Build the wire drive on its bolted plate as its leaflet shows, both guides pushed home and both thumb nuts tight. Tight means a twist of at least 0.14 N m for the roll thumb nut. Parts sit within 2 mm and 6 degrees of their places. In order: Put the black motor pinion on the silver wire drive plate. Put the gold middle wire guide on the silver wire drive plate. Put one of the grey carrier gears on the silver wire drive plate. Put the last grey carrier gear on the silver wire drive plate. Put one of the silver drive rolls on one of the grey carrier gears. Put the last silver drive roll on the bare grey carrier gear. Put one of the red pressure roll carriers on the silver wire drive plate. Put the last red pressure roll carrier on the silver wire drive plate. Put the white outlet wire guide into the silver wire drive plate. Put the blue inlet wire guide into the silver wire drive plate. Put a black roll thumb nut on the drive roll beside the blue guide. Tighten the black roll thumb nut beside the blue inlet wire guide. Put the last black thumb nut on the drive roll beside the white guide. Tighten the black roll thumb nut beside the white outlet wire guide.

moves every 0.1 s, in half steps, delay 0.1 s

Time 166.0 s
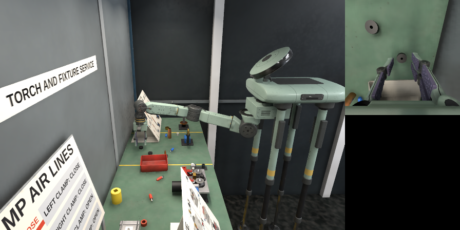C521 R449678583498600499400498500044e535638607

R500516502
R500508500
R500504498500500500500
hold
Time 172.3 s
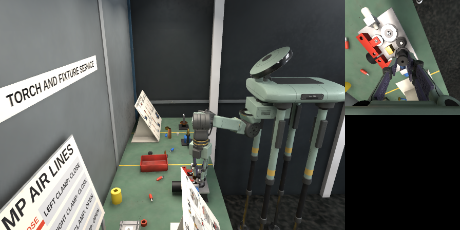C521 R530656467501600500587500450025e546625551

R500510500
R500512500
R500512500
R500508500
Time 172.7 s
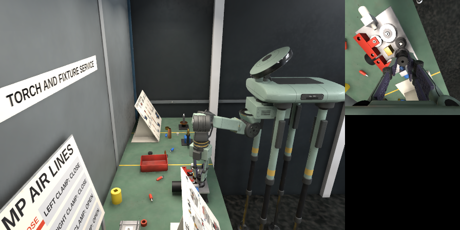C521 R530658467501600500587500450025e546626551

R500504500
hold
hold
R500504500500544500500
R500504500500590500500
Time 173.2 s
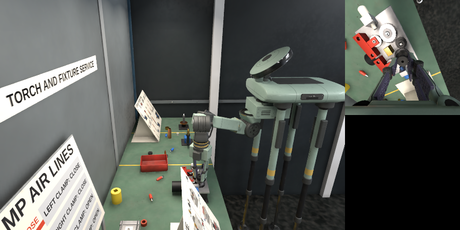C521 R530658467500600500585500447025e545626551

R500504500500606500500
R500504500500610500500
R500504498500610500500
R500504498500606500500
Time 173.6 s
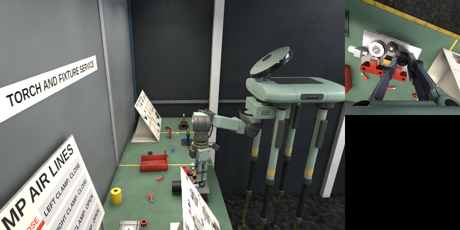C521 R530658467500600500522500402025e546625552

R498504498500606500500
R498504498500608500500
R498504498500608500500
R498504498502608500500
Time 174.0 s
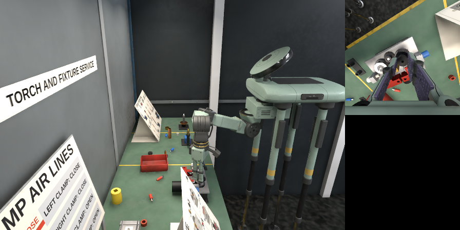C521 R530658468501600500445500416025e546623553

R498504498502608500500
R498504498500608502500
R498504498500608502500e500498502
R498504498500608500500
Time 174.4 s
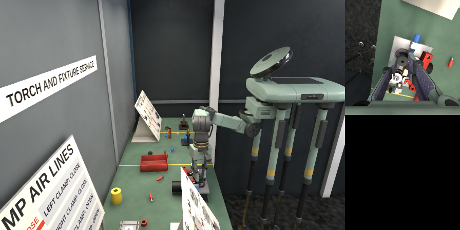C521 R531658468501600500402501482025e547621553

R498504498500606502500
R498504498502608502500
R496504498502608500500
R496504498500608502500
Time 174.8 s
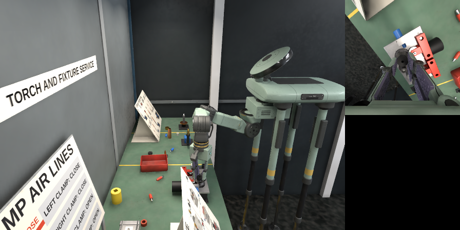C521 R531658468501600500418501558025e547619553

R496504500500608502500
R496504500500608502500
R496504500502610502500
R498504500502610502500
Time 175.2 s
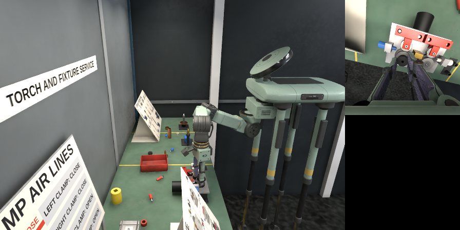C521 R531658467501600500485500599025e548617554

R498504500502608502500e504494500
R498504500502608500500
R498504500502608500500e502500498
R498504500502610500500
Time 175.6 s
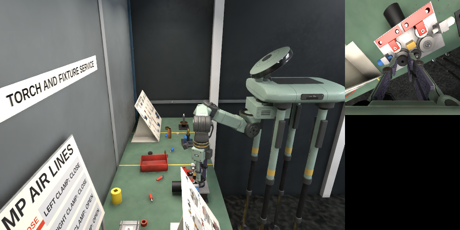C521 R531658467500600500561500579025e549615554

R498504500502606500500
R498504500502598500500
R498504500502566500500
hold
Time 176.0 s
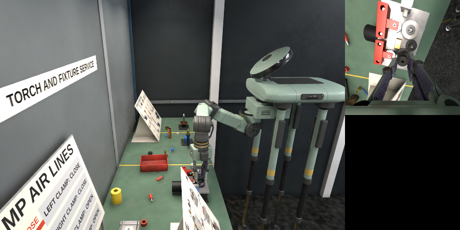C521 R531658467500600500598500518025e551613554

hold
hold
R500504502500498500515
R500504502500490500507
R500504500500452498500
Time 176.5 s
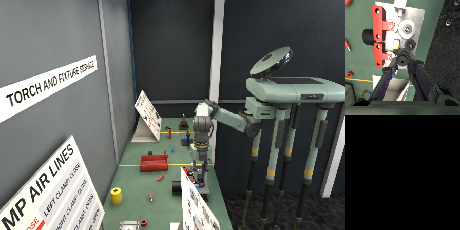C521 R531658467500600500599500514025e551612554

R500500500500412498500
R500500500500392500500
R498500500500390500500
R500500500500392500500
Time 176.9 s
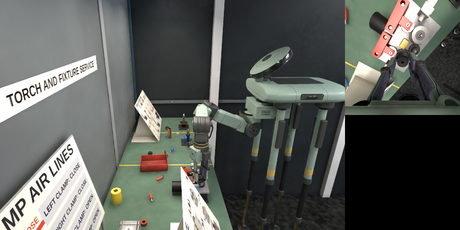C521 R531659467500600500577500564032e549615554

R500500500500390500500
R500498500500390500500
R498502500500390500500
R500502500500390500500
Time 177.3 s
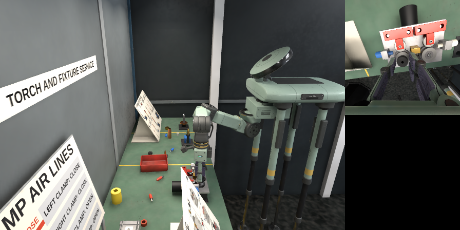C521 R531658468500600500506500600032e548618553

R500500500500390500500
R500500500500392500500
R500500500500388498500
R500498500500388500500
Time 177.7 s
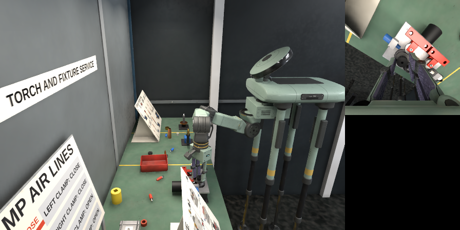C521 R530659467500600501431500573032e547621553

R500498500500392500500
R500500500500392500500
R500500500500390498500
R500500500500388500500
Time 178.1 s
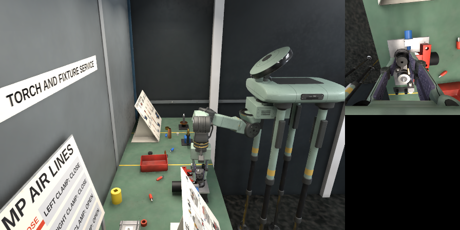C521 R530658467500600501400500499032e546623552

R500500500500390500500
R500500500500390500500
R498500498500392498500
R500500498500390498500
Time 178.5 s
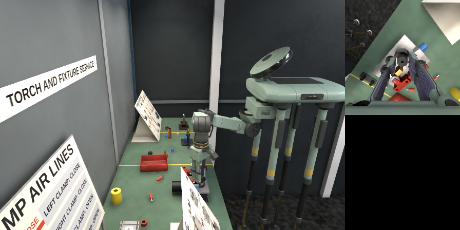C521 R530658467500600500433500425032e546625552

R500500500500388500500
R500500500500390500500
R500500500500388500500
R502500500500390500500
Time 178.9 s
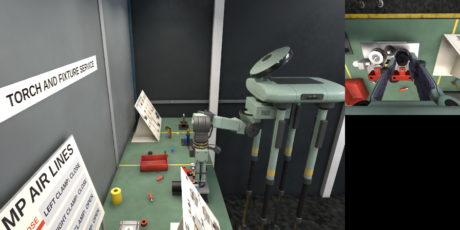C521 R530658467500600501510501400032e545626551

R500500500500392500500
R500500500500390500500
R500500500500398500488
R502500500500436500500
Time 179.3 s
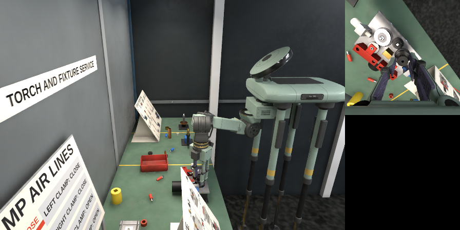C521 R530658467500600501579500439032e545628551

R500500500500488500500
R500500500500546500500
R498500500500590500500
R498500500500610500492
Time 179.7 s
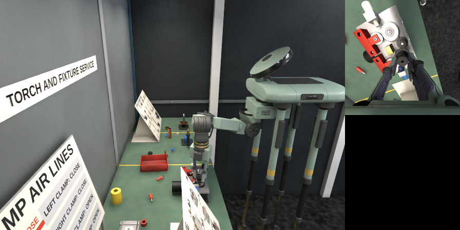C521 R530658467500600500587500451025e545628551

R500500500500612500500
R500500500500610500500
R500500500500612500500
R500500500500612500504
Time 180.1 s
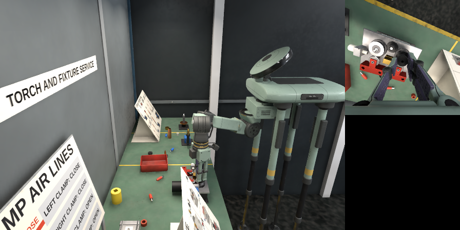C521 R530658467500600500524500403025e545626551

R498500500500610500500e500498500
R498500498500610500500
R498498498500610502500
R498498498500610502500
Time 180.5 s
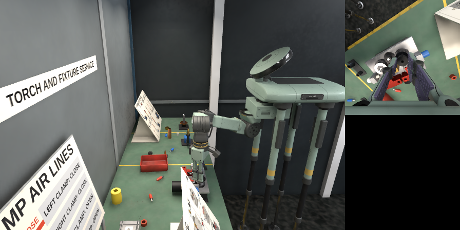C521 R530658468501600500443501418025e546625552

R498498498500612502500
R498498498500612502500
R498498498500612502500
R498498498500612502500
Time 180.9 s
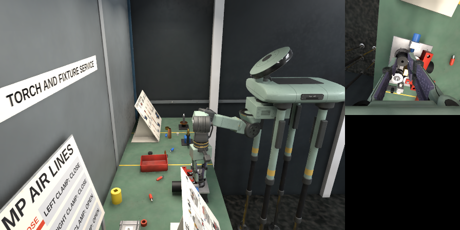C521 R531658468501600501401501486025e546623552

R498498498498612502500
R498498498498614502500
R498498498500614502500
R498498498500612502500
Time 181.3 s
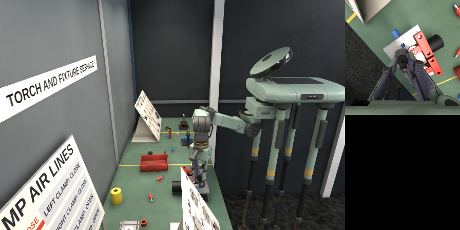C521 R531658468501600500423500564025e547621553

R498498500500612502500
R498498500500612502500
R498498500500610502500
R498498500502610502500
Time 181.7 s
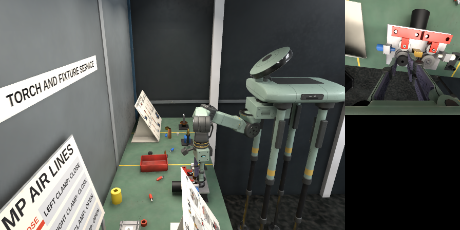C521 R531658467501600500497500600025e548618554

R498498500502614500500
R498498500500612500500
R498498500500610502500
R498498500502612502500
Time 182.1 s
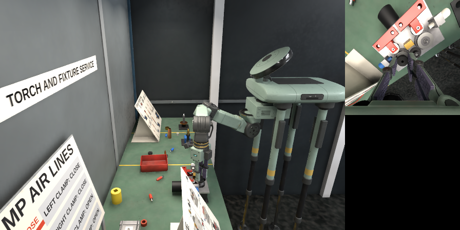C521 R531658467501600500571500570025e549615554

R498498500502604500500
R498498500500566500500
R498498500500522500500
hold
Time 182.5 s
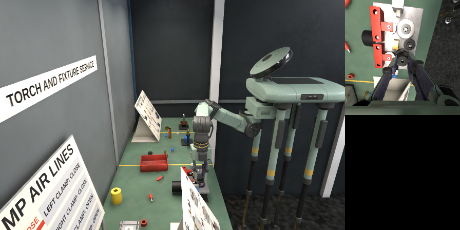C521 R531658467500600500600500507025e551612554

hold
R500498500500498500515
R500498500500488500507
R500498502500450500500
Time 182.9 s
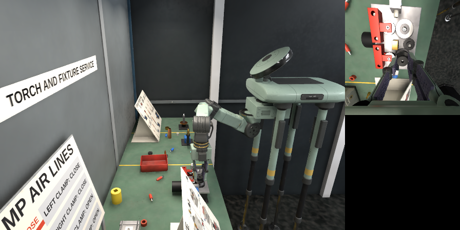C521 R531658467500600500600500506026e551612554

R500500502500410500500
R500500500500392500500
R500502500500390500500
R500502500500390500500
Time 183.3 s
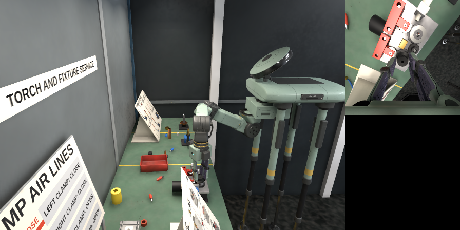C521 R530658467500600500581500559032e550614554

R500500500500388500500
R500500500500390500500
R500500500500390500500
R500500500500388500500
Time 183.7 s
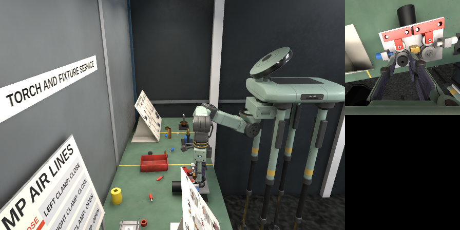C521 R530658468500600500512500599032e548617554

R500500500500388500500
R500500500500386500500
R500500500500388498500
R500500500500388498500
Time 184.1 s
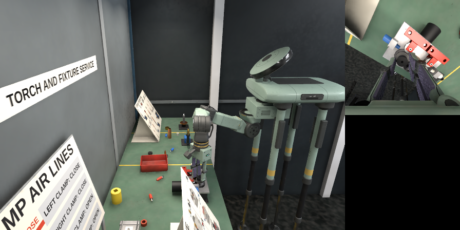C521 R530658468500600500434500575032e547620553

R500500500500392500500
R500500500500392500500
R500502498500390500500
R500500498500386500500
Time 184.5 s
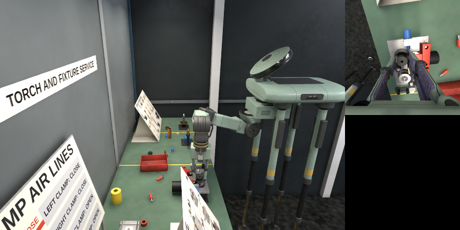C521 R530658468500600501400500502032e546622552

R500500500500388500500
R500500500500390498500
R498500500500390500500
R498500500500390500500
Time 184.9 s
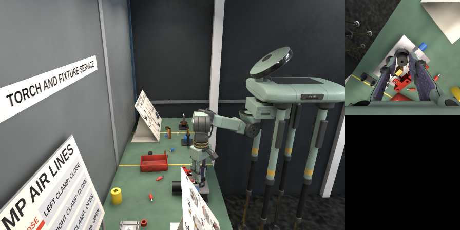C521 R530658467501600500432501427032e546625552

R500500500500386500500
R502500500500388500500
R502500500500388500500
R500500500500388498500
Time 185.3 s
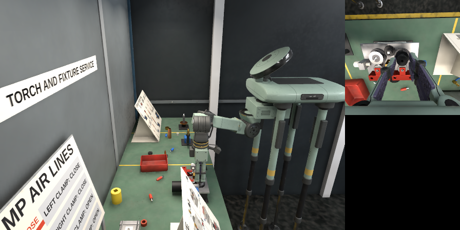C521 R530658467500600500508500400032e546626551

R500500500500390498500
R500500500500386500500
R500500500500398500488
R502500500500436500500
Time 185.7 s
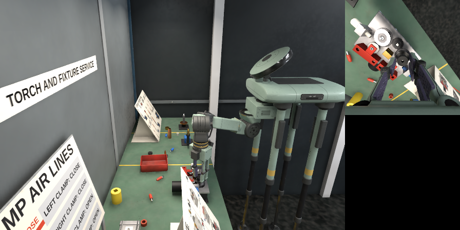C521 R530658467500600500579500439032e545627551

R500500500500488500500
R500500500500546500500
R500500500500590500500
R500500500500608500492
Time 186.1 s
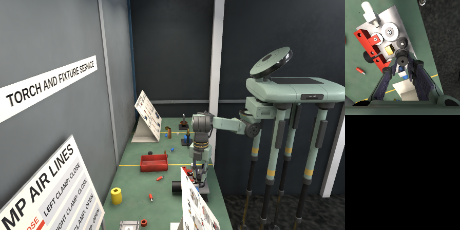C521 R530658467500600500587500450025e545628551

R500500500500610502500
R500500498500610502500e500500500
R498500498500612500504
R498500498500610500500
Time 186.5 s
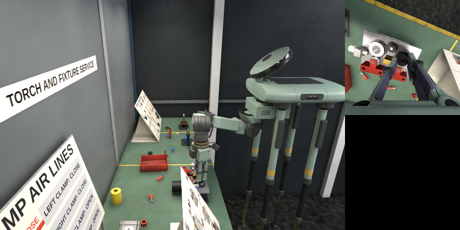C521 R530658468500600500522500403025e545627551

R498500498500610502500
R498500498500612502500
R498500498500614500500
R498500498500612500500
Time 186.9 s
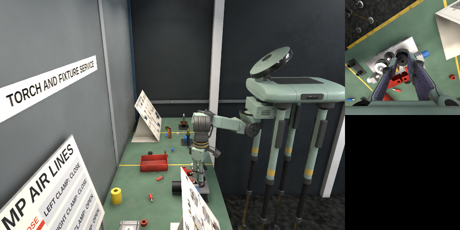C521 R530658468500600500444501417025e546625552

R498500498500614502500
R498500498500612502500
R498500498500612500500
R496500498500612500500
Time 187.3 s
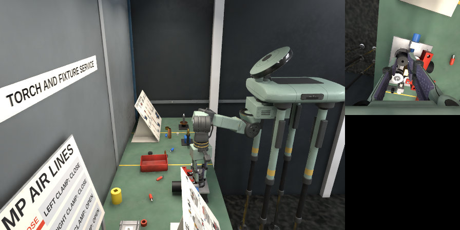C521 R531658468500600501401501487025e546623552

R496500500500612502500
R498500500500610502500
R498500500500614502500
R498500500500614502500
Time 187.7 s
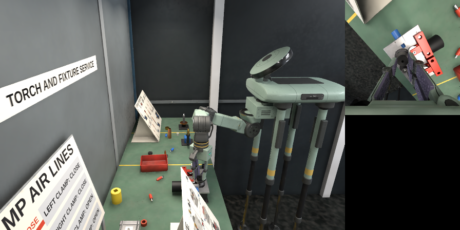C521 R531658468501600500423501564025e547621553

R498500500502610502500
R498500500502612500500
R498500500502614500500
R498500500502610502500
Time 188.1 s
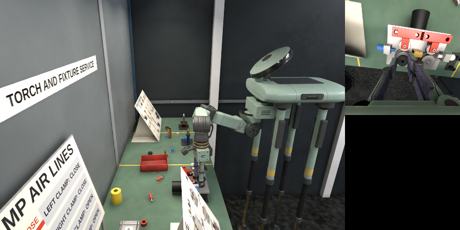C521 R531658467501600500497500600025e548618554

R498500500502610502500
R498498500500612502500
R498498500500610500500
R500498500500612500500
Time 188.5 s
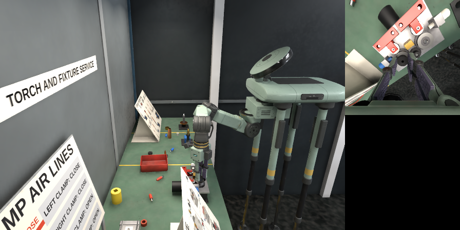C521 R531658467500600500572500570025e549615554

R500498500502604500500
R500498500502568500500
hold
R500498500500504500500
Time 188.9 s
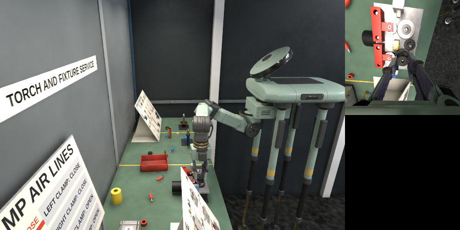C521 R530658467501600500600499507025e551612554

hold
R500498500500500500514
R500498500500498500507
R500498500500488500500
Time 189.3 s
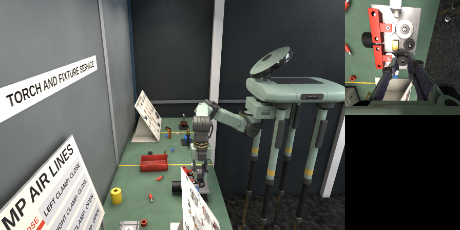C521 R530658467501600500600499506027e551612554

R500500500500450500500
R500502500500412500500
R500502502500394500500
R500502502500388500500
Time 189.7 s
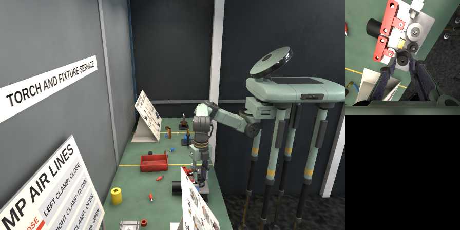C521 R531658467500600500587500549032e550613554

R500500500500388500500
R500500500500390500500
R500500500500390498500
R500500500500386498500
